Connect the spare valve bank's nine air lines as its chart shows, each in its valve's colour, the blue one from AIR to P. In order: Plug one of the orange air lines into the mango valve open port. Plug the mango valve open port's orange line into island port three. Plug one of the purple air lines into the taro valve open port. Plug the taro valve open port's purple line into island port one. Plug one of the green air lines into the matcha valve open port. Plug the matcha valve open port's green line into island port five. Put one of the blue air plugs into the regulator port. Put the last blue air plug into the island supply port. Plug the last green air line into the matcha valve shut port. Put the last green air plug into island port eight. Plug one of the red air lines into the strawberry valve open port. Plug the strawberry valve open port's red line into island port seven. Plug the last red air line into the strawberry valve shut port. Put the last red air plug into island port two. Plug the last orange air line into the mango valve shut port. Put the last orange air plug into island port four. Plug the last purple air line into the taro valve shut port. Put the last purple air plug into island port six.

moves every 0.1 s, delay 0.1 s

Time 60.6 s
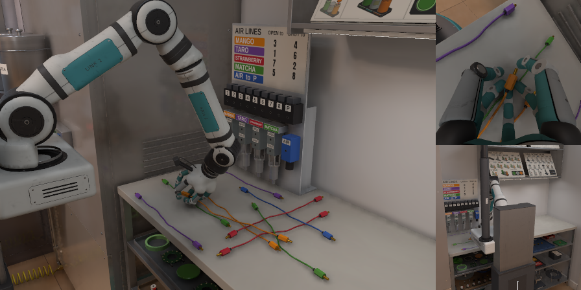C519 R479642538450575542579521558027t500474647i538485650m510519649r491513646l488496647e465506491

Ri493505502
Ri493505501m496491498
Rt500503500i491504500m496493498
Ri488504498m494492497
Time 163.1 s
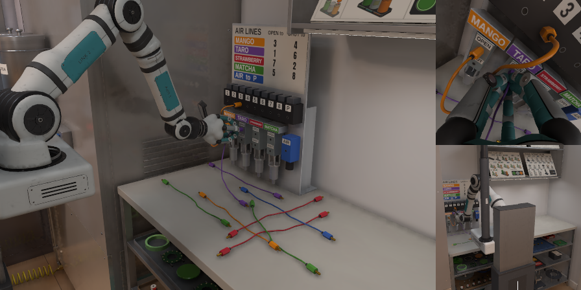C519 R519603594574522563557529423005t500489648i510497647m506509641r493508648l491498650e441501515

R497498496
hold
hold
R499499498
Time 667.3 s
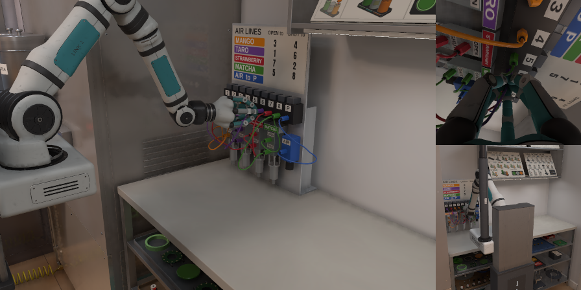C519 R533580572590508542532422446004t500490648i507498646m503508646r492507647l491496647e439490505

Ri497501498
hold
hold
Rl506503497
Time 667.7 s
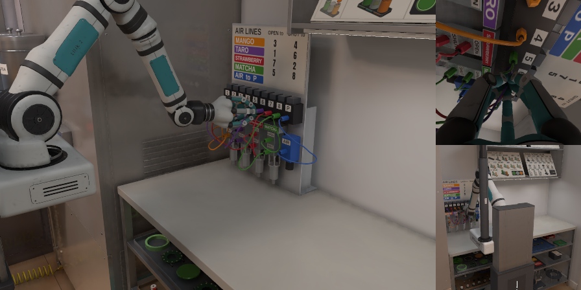C519 R532580571590508542532422446005t500488648i508497646m504508646r492506647l490495647e438489504

hold
Rt500489499i508498501m506506501r497508501l492499501
hold
Rt500489499i508498501m506506501r497508501l492499500
Rt500487499i508497500m506506500r496507500l492498500
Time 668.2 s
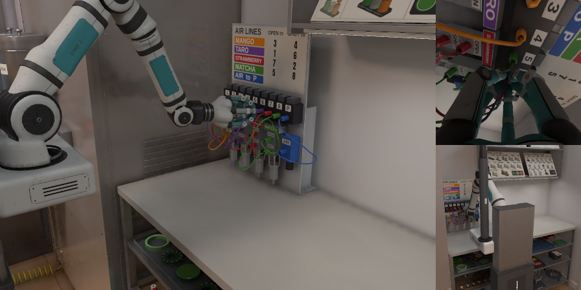C519 R532580571590508542532422446021t500478647i515495647m509514647r490513648l483495648e438489504

Rt500485500i508497500m505506500r495507500l492498500
Ri508497500m505507500r495507500l492498499
Ri508497499m505507499r495507499l492497499
Rt500497500i508497499m506508500r495507499l492497499
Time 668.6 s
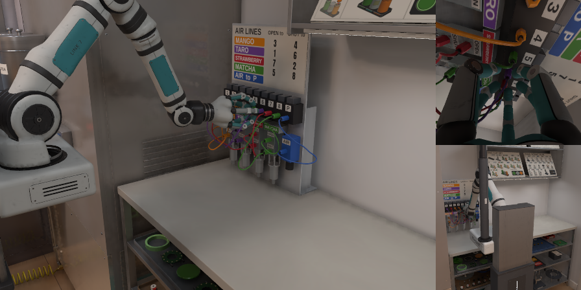C519 R532580571590508542532422446040t500465647i523492647m514520646r485520648l476492647e438489504

Ri510497500m507509501r495507499l490497500
Ri509497501m505507501r495507500
Rt500499500
hold
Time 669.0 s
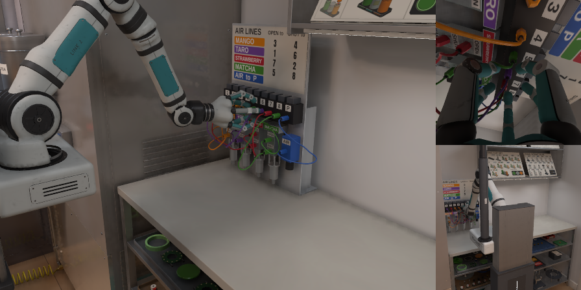C519 R532580571590508542532422446055t500464647i533489647m521529647r479528647l467489646e438489504

Ri501500500
R496499497
R490498494
R485497492
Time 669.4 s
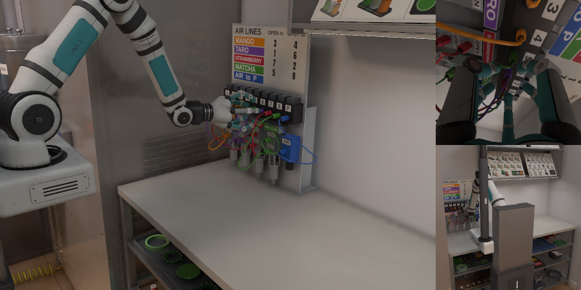C519 R531580571590508542532422446057t500464646i535489647m522530647r478530647l466489646e438489504

R484498491
R481498488
R475499482
R471499478
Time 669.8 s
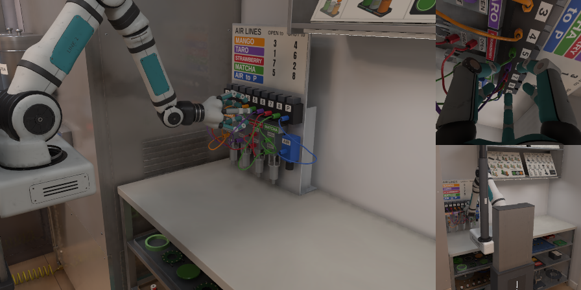C519 R523579567590508543532423446058t500464647i535489647m522530647r478530647l467488646e435486503

R469500475
R466502471
R468497475
R474499480
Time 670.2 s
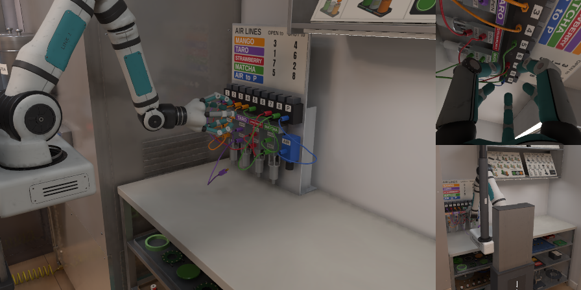C519 R510579557590508543533423446058t500463647i535489647m522530647r478530647l466489646e429481499

R479500484500501500500
R486500489
R494499494
hold
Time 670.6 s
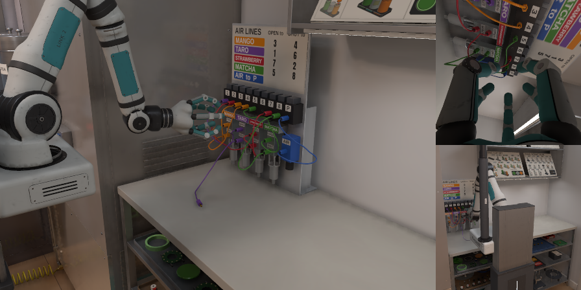C519 R502579551590508542532422446058t500463647i535489647m522530647r478530647l465489646e425479497

hold
hold
R497502498501504503500t500496496i564479493m502503496r498503496l436479493
R494505498502508507500t500500492i578475482m500500492r500500492l422474483
R491509499504513510500t500504489m498497489r502497489
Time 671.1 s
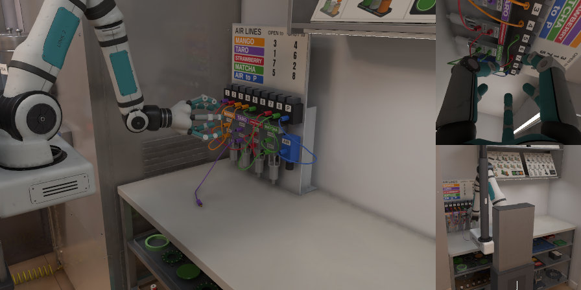C519 R501581551592511538532424444060t500462644i568478651m522530644r478530644l432478651e424479497

R489512498507518513500t500508490m496494490r504494490
R487514498509520516500t500509494m495493494r505493494
R488514498511521517500t500507497m494492497r506492497
R489514498513522517500m496495499r504495499l499500499
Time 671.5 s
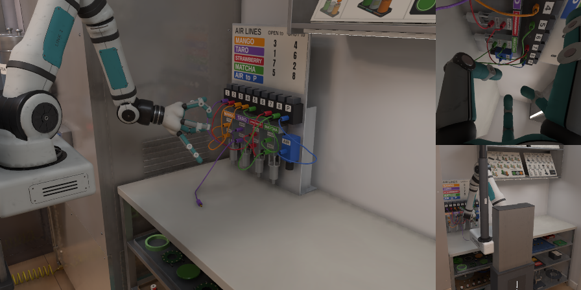C519 R496587550595527516530438427042t500471633i612464629m517524633r483524634l388463630e418478500

R489513498514523517500t500503500m497495499r504496499
R489513498515523517500t500503501
R489512498516523517500t500504500r501498500
R490512498517524516500t500498499i499500501m498497499r502497499
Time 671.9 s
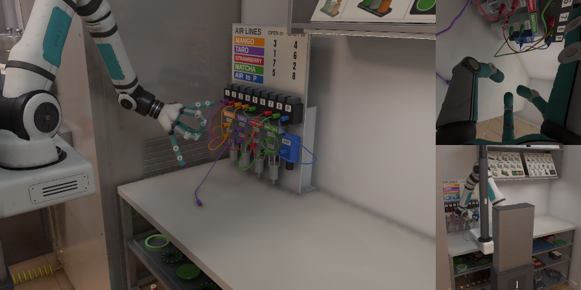C519 R491594549586550493514462409031t500476633i613464629m514518632r487519632l387463629e415478501

R491512498517524516500t500502499i500499500m499500500r500499500
R492513499517523516500t500502500
R492513500517523515500
R491514500517524515500
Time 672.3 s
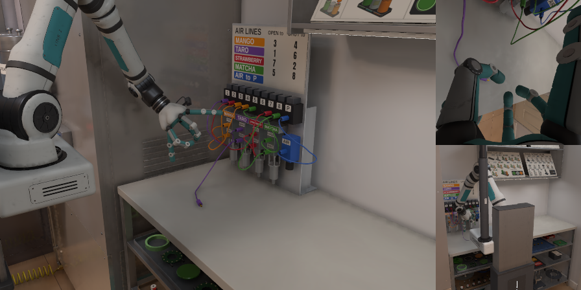C519 R487600549567572481486487402027t500478632i613463629m512517632r487517632l387463629e416478501

R491516501517524514500
R491517503516524514500
R490518504516524514500i500501500
R490521506516525514500
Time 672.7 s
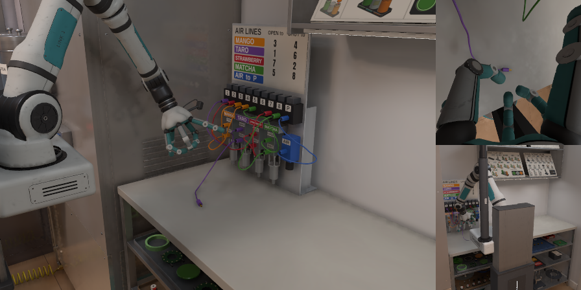C519 R482608551542589481452504413027t500478632i613463629m512518632r487517632l387463629e420479501

R490524509515526514500
R488528513514526514500
R488530516513526513500
R488529515511524512500
